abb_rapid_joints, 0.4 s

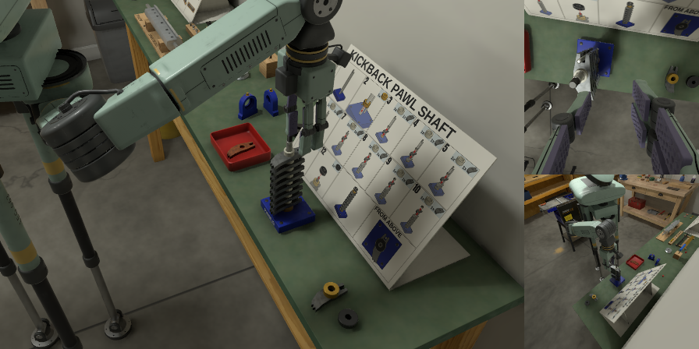R joints 71 114 -68 89 -65 110 -1, 672 -174 247, 0 1 -100, 47 -88 -1, 44. Torso joints 619. Base. Camera 545 -843 761, 7 74 -67, 100 -9 0
MoveAbsJ [71.5,113.8,-68.4,88.9,-64.5,109.9,-1.1], vmax, fine, tool0;
g_MoveTo 43.9;
Set_torso [619.2];
Set_base [0.0,0.0,0.0];

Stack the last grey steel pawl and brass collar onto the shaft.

MoveAbsJ [73.0,109.3,-73.4,81.3,-72.4,108.3,-13.0], vmax, fine, tool0;
Set_base [0.0,-0.2,0.0];
